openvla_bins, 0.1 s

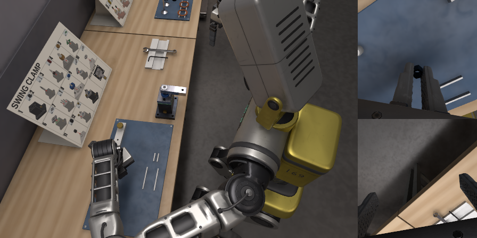R 167 -332 954, 2 50 86, -65 66 -37, 110. L -201 193 861, 2 50 87, 78 -56 30, 12. Base. Camera 898, -2 -50 -87

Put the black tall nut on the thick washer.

128 128 128 128 128 128 255 136 109 130 127 117 109 0 128 128 128
